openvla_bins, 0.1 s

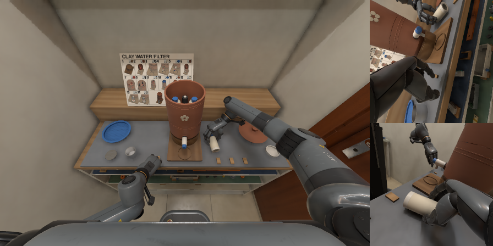R 167 100 744, -9 87 49, -97 3 -24, 41, tips 17 17 124, 26 73 125, 6 74 125, -13 41 58. L -165 218 631, -30 31 90, -58 69 -43, 20, tips 17 -21 124, 26 -72 125, 6 -44 74, -13 -40 66. Base. Head 0 50. Camera 686, 0 -64 -77

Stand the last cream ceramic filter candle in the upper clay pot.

130 125 125 135 127 129 69 128 128 128 128 128 128 128 128 128 128 128 128 128 128 128 128 128 128 54 128 128 128 128 128 128 128 128 128 128 128 128 128 128 128 128 128
